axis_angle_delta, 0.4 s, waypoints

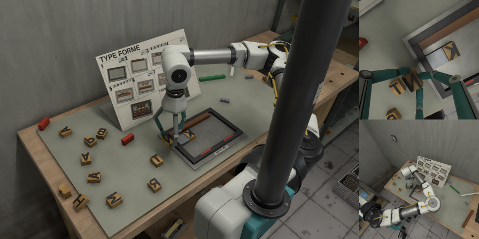R 441 -160 77, 0 1 -100, -88 -47 -1, 26, tips 0 -27 199, 3 2 199, -24 15 199. Base. Camera -118 355 854, 53 -52 -67, -66 -75 5

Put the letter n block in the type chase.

position: 0.1 -9.7 -0.1; rotation: -0.95 0.30 0.01 0.3; gripper: 1.1; thumb: 0.0 0.7 -0.2; index: -0.5 -0.2 -0.2; middle: 0.9 -0.7 -0.3
base: 0.0 0.0 0.0
